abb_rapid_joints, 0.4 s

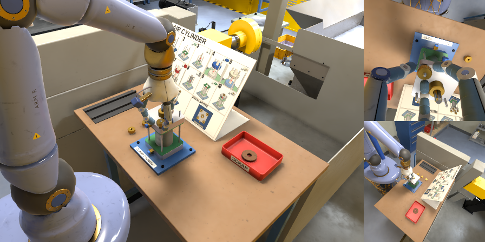R joints -2 1 3 121 0 59 -64, 395 30 162, 0 0 -100, 36 93 0, 35, tips 0 -26 146, 22 12 146, -22 13 146. Torso joints 503. Base. Camera 1 -407 646, 57 52 -64, 69 -72 3
MoveAbsJ [-1.9,0.6,3.0,120.6,0.2,58.7,-63.9], vmax, fine, tool0;
g_MoveTo 35.0;
Set_thumb [0.0,-25.5,146.5];
Set_index [22.4,12.5,146.4];
Set_middle [-21.7,12.9,146.4];
Set_torso [503.4];
Set_base [0.0,0.0,0.0];

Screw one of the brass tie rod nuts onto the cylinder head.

g_MoveTo 26.6;
Set_thumb [0.0,-20.6,146.4];
Set_index [18.2,10.5,146.5];
Set_middle [-18.4,10.9,146.5];
